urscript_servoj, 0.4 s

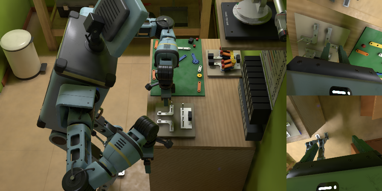R joints 105 87 -66 133 -80 101 -133, 329 -384 221, 0 0 -100, 0 -100 0, 110. L joints 104 18 -90 111 -101 90 96, 391 18 91, 0 0 -100, -6 100 0, 27. Torso joints 427. Base. Camera 417 -1182 1563, -7 64 -76, 100 5 -5
servoj([1.8388, 1.5232, -1.1552, 2.3289, -1.3969, 1.7613, -2.3206]) # right
rq_move(0) # right
servoj([1.8097, 0.3198, -1.5675, 1.9444, -1.7597, 1.5793, 1.6791]) # left
rq_move(192) # left
set_torso([0.427])
set_base([0.000, 0.000, 0.0000])

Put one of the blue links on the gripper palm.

servoj([1.8354, 1.5235, -1.1583, 2.3289, -1.4003, 1.7586, -2.3215]) # right
servoj([1.7956, 0.6385, -1.5534, 2.0458, -1.7556, 1.5524, 1.6703]) # left
set_torso([0.428])
